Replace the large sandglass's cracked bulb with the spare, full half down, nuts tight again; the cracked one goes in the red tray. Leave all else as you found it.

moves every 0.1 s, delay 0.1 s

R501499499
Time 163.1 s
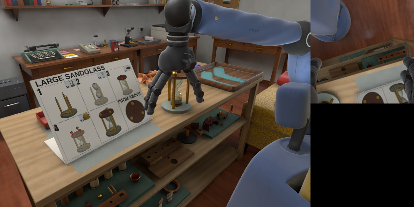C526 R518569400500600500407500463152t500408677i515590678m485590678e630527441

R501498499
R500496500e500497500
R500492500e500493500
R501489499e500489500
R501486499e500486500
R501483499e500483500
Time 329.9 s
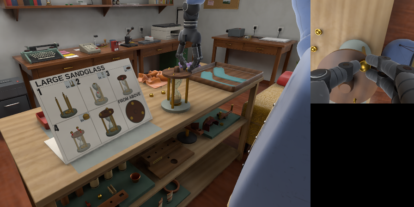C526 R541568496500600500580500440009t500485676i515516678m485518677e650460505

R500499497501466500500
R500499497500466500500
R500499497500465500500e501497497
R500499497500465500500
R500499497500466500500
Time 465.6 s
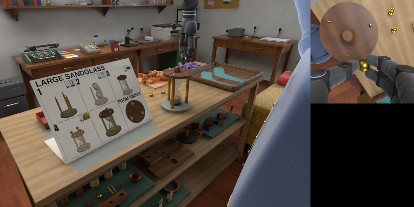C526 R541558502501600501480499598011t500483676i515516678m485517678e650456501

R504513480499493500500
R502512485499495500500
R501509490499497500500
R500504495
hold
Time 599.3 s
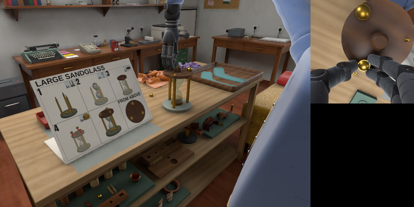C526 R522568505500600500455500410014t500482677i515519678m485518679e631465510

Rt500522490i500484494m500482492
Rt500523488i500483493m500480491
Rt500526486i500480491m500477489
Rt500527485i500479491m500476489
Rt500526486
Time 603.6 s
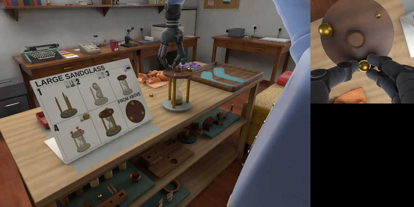C526 R522568505500600500406500466013t500483676i515518678m485518678e631465510

Rt500528485i500477490m500478490
Rt500528485i500477490m500478490
Rt500527486
Rt500523488m500481492
Rt500519491i500482492m500483493
R500501499500502500500t500515493i500485494m500486495
R500502498500509500500t500512495i500488495m500489496
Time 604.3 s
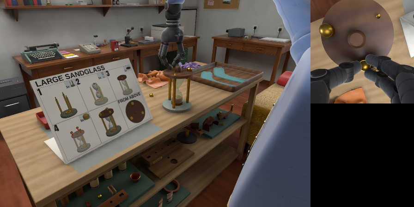C526 R522568505500600500406500467005t500487674i515515677m485515676e631465510

R500502498500515500500t500509496i500490496m500492497
R500502498500517500500t500505498i500494497m500495498e499502502
R500503498500517500500t500502500i500497500m500498500e499494496
R500502498500518500500t500500501i500501501m500500501e499492493
R500502499500515500500m500499500
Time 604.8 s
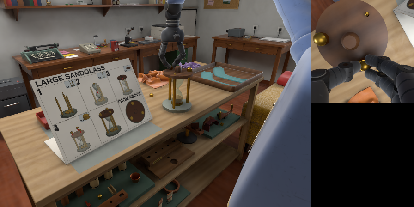C526 R522568504500600500401500490007t500486675i515514676m485516677e631464510

R500503499500509500500
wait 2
R500502499
R501501499t500501500i500501500m500499500
Rt500499500m500501500
R500501499500499500500t500498500i500502500m500502500
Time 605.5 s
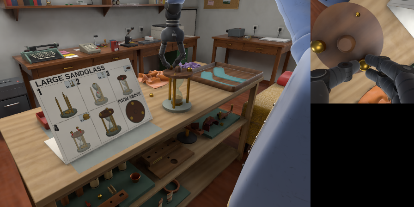C526 R522567504500600500400500504009t500484676i515514677m485518678e631463508

R500501499500492500500t500496500i500503500m500503500
R500501500500483500500t500496500i500505500m500504500e499498498
R501500500500476500500t500496500
R501499499500471500500t500498500i500504501m500501500
R501499500500469500500e499495496
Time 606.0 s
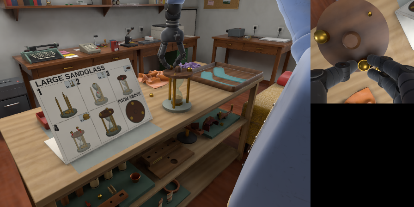C526 R522568505500600500403500476019t500479676i515519676m485522678e632462507

R500498500500470500500
R499498499501474500500i500499500
R499500499501479500500
R499501499500488500500
hold
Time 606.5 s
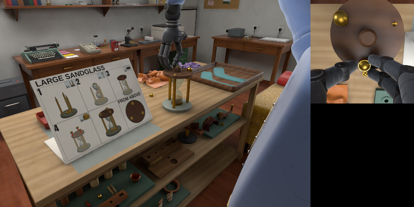C526 R522568505500600500425500434020t500479676i515520677m485521678e631459505

Ri500499500
R500499498
hold
Ri500498500
Rt500502501i500502501m500497500
Rt500503501i500503501m500496500
hold
Rt500499500i500501500m500501500
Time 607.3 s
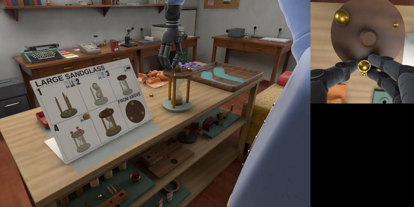C526 R522568505500600500425500434018t500480676i515521678m485520678e631459505

Rt500511495i500491497m500492497
Rt500522489i500482493m500483493
Rt500529485i500476491m500476490
Ri500480492
Rt500527486i500480492m500477490
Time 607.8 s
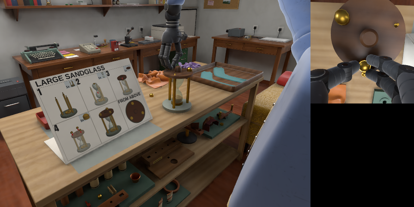C526 R522568505500600500425500434010t500484675i515516676m485517677e631460505

R500499499
hold
R500499499500501500500
R500499498500506500500
R500500498500512500500e499502502
R500500498500515500500
R500500498501516500500
R500500498500517500500
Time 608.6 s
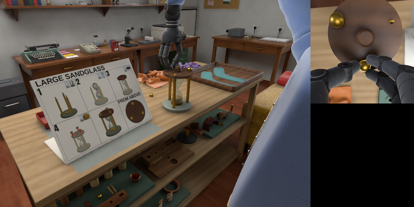C526 R522568505500600500417500444010t500485675i515516676m485517677e631460506

R500500498500516500500
R500500498500510500500
hold
hold
R500500498500509500500
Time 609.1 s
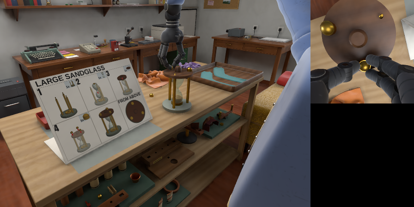C526 R522568505500600500408500462010t500485675i515516676m485517677e631461507

R500500498500516500500e502504503
R500500498500518501500
R500500498500517500500
R500500499500512500500
Rt500525487m500475489
